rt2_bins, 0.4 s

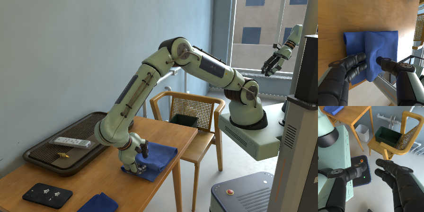R 326 -158 972, 7 60 -80, 96 -26 -11, 23, tips 0 -23 176, 15 22 178, -15 21 178. L -13 722 796, 41 -40 -82, 58 -58 57, 26, tips 0 25 176, 15 -23 178, -15 -23 178. Camera -782 873 1384, 87 -26 -41, -30 -95 -4

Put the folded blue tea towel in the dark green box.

0 128 128 128 128 128 128 217 128 128 128 128 128 128 128 128 128 127 130 132 128 128 128 194 128 129 128 128 128 128 128 128 128
